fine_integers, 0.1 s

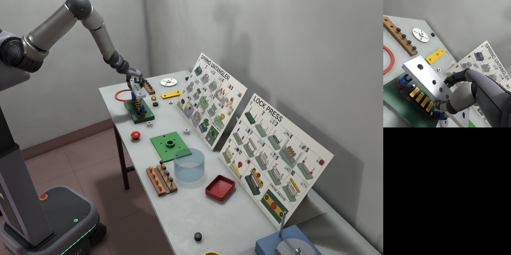R 477 -306 141, 0 -1 -100, 86 -51 0, 35, tips 13 13 105, 20 61 105, 6 61 105, -8 36 47. Base. Camera -525 -1378 887, 66 49 -57, 59 -81 -2
47735,-30629,14113,27288,15440,-126,3470,1255,1340,10467,1982,6052,10527,623,6088,10528,-841,3600,4677,0,0,0

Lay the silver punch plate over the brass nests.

47738,-30646,13423,27277,15481,-151,1998,1446,3454,10048,1859,4972,10333,567,5095,10227,-837,3557,4710,-4,2,2
